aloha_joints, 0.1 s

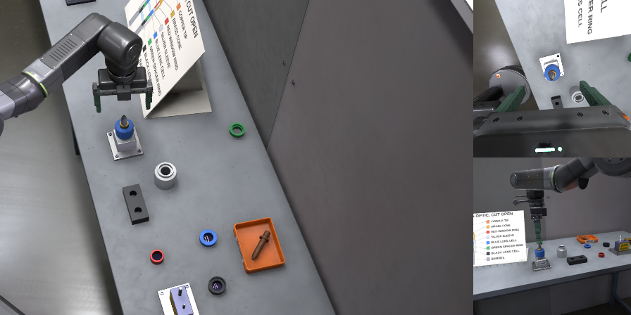R joints -42 46 40 0 94 133, 576 380 184, 0 0 -100, 100 -1 0, 110. Torso joints 334. Camera 510 -647 1582, 19 51 -84, 98 -18 12
[-0.737, 0.797, 0.696, 0.000, 1.648, 2.319, 1.00, 0.334]

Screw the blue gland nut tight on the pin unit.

[-0.733, 0.741, 0.727, 0.000, 1.675, 2.315, 1.00, 0.334]
